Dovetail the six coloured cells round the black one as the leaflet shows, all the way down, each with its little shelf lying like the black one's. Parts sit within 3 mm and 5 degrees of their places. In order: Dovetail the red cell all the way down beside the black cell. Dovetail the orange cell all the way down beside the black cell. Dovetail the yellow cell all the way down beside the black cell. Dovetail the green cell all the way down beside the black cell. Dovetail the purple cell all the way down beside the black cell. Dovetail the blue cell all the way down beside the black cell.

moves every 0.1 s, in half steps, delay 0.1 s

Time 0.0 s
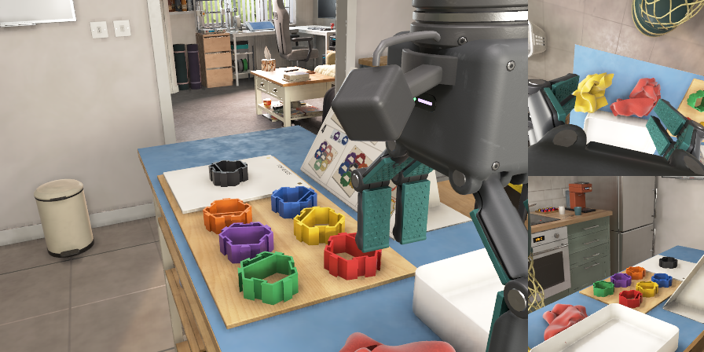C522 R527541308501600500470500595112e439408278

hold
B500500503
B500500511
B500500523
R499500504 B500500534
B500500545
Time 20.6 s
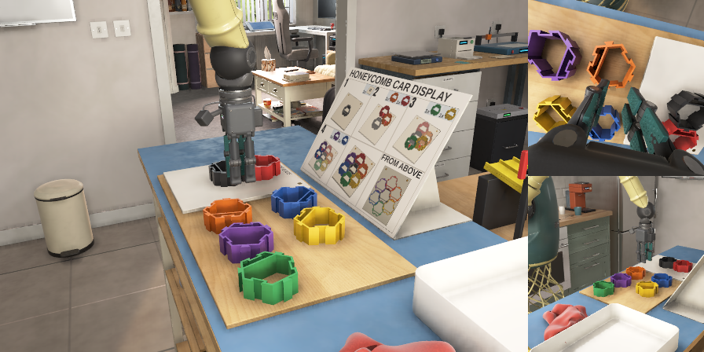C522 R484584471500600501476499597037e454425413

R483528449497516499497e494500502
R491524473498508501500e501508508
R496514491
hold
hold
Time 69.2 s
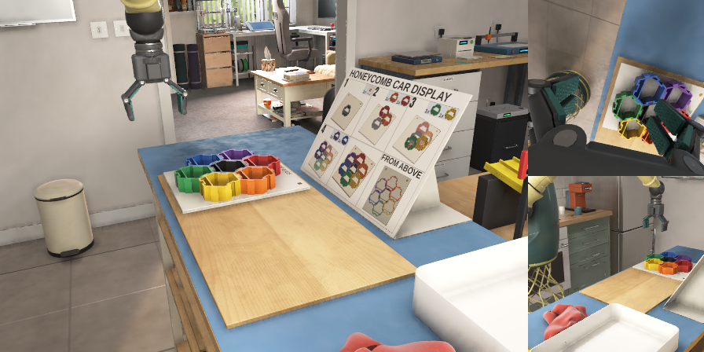C522 R432565526500600500593500536112e443438429

done
